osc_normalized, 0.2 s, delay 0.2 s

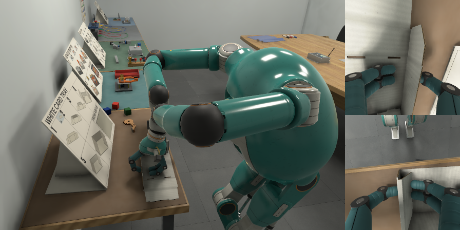R 409 -50 10, -1 2 -100, 4 100 2, 19, tips 0 -14 130, 12 23 130, -12 23 131. L 480 70 7, 27 -1 -96, 96 1 27, 26, tips 0 22 129, 12 -21 131, -12 -21 131. Base. Camera 540 810 629, -18 -86 -47, -98 20 2

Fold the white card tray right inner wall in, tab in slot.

[0.003, -0.007, 0.004, -0.014, 0.000, 0.000, 0.73, 0.000, 0.008, 0.000, 0.000, 0.000, 0.000, 0.000, 0.000, 0.000, 0.000, 0.000, 0.000, 0.000, 0.000, 0.000, 0.52, 0.000, 0.000, 0.000, 0.000, 0.000, 0.000, 0.000, 0.000, 0.000, 0.000, 0.000, 0.000]
